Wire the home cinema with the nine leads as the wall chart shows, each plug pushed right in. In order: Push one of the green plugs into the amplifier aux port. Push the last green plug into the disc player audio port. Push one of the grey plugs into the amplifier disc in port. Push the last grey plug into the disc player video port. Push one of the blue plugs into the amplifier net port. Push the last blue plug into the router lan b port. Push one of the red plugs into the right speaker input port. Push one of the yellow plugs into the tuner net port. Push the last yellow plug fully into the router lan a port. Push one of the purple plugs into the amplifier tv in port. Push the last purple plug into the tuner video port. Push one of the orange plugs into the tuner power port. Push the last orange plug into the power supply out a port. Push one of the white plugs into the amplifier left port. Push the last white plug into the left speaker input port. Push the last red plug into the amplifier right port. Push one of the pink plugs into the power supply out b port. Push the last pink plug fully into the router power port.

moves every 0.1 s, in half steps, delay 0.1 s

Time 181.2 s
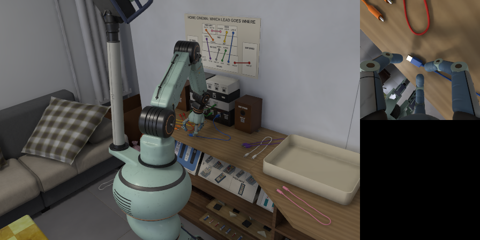C527 R503725647478597509589524462040t500453641i516510633m484510633e502591598

R500522500
R500516500
R502508501
hold
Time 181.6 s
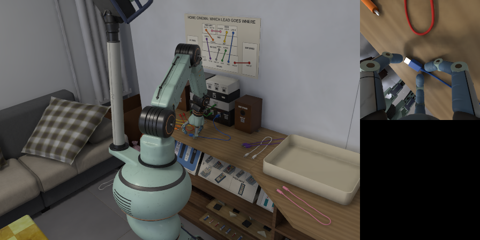C527 R503729647477597509590524464040t500453641i516510633m484510633e502593599

hold
hold
Ri493496502m507496502
hold
Ri493495501m507496501
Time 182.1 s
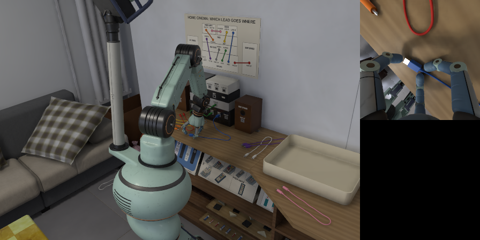C527 R503729647477597509590524464034t500453641i512507635m488507635e502594599

Ri491494498m509495498
Ri490494496m510494496
Ri489495495m510495496
Rt500501499i489497494m511496494
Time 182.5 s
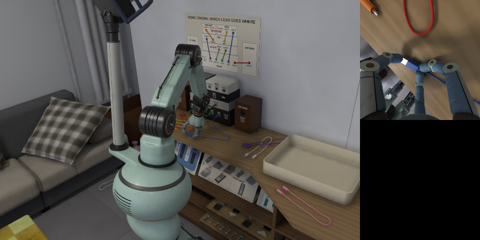C527 R503729647477597509590524464027t500452641i508502635m492503635e502594599

Rt500501498
Rt500499498
Rt500499498
Rt500500499
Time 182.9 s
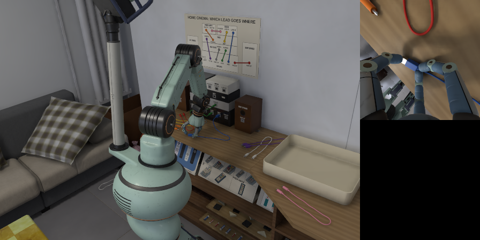C527 R503729647477597509590524464026t500452639i508501636m492502635e502594599

hold
R500498500
R498488499
R499474497
R500460500
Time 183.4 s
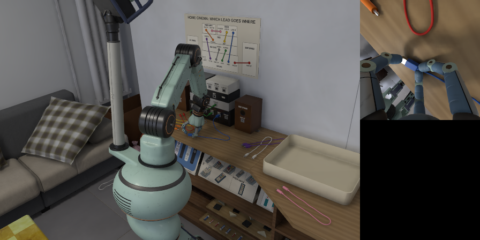C527 R503728647477597509590524464026t500452638i508501635m492502635e502593599

R500454500
R500458500
R499470502
R499484502
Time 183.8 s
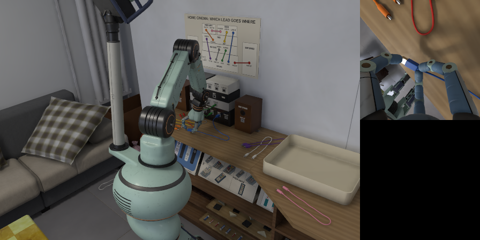C527 R503719647478597509590524464026t500452638i508501635m492502635e501586595

hold
hold
hold
Rt500518500
